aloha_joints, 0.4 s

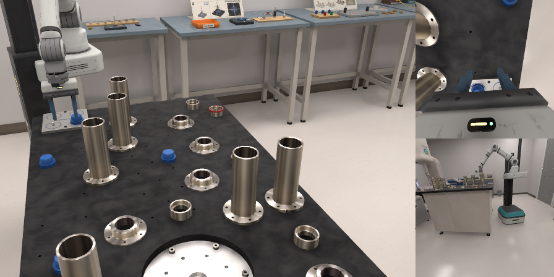R joints 109 47 93 0 39 -8, -135 -557 880, 0 -2 -100, -98 21 0, 57. Torso joints 545. Base. Camera -377 -1839 1420, 48 74 -46, 84 -54 -1
[1.909, 0.818, 1.620, 0.007, 0.683, -0.132, 0.52, 0.545, 0.000, 0.000, 0.000]

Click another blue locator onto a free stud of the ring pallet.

[1.951, 0.983, 1.261, 0.036, 0.816, -0.263, 0.52, 0.545, 0.000, 0.000, 0.000]
